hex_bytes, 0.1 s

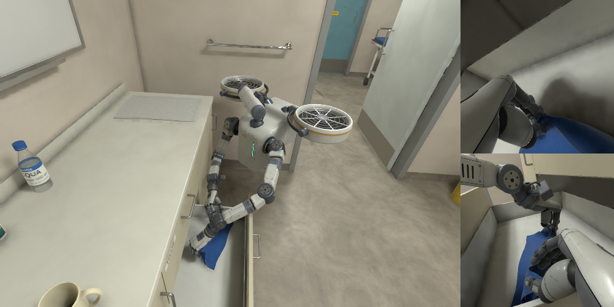R -19 1074 901, 54 64 -55, -58 -19 -79, 20, tips 16 29 124, 21 64 126, 4 65 126, -14 66 122, -29 68 110. L -128 1129 712, -4 100 -4, 92 5 38, 0, tips 17 -32 124, 21 -46 124, 5 -44 123, -12 -47 122, -28 -49 109. Camera 1570, 2 59 81, 100 -4 0

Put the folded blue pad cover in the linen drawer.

8027FE804800800800A5D8008168088067D580A80080080080080080080A80F7F4800800800800800800FFF800800800800800800800800800800800800800800800
